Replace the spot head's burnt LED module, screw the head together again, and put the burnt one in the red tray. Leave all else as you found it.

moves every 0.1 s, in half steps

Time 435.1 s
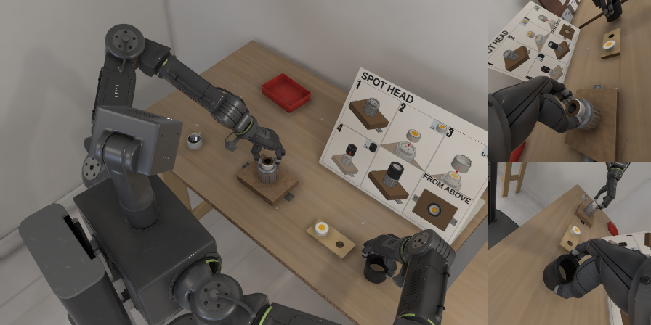C549 R573773407500600500437500578048t512508604i519570605m505569605r492536547l482535543e555717326 L509764482500600500400500502028t512481604i520440606m505442605r491464547l482465542e423687508

Lt503475492m500510497
hold
hold
L497494500
hold
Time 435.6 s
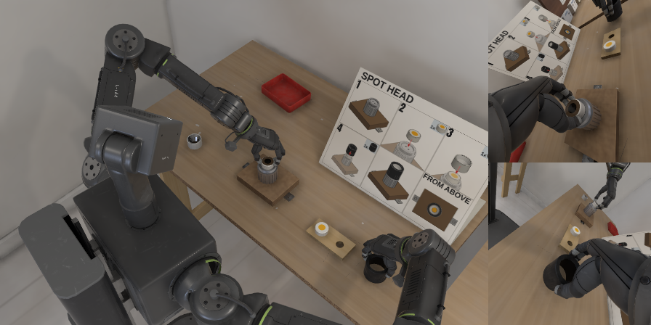C549 R573773407500600500437500578048t512508604i519570605m505569605r492536547l482535543e555717326 L509764482500600500400500502028t512481604i520440606m505441605r491464547l482465542e423687508

L497492500
L497490497
L497488497
L496490498
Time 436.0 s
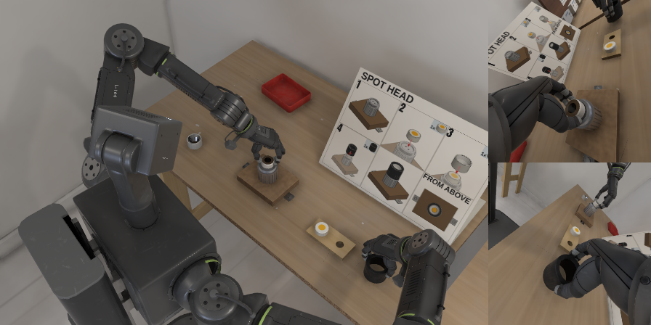C549 R573773407500600500437500578048t512508604i519570605m505569605r492536547l482535543e555717326 L509763482500600500400500502028t512481604i520440606m505441605r491464547l482465542e422686508

L497492500
L497492500
L497490500
L497488500
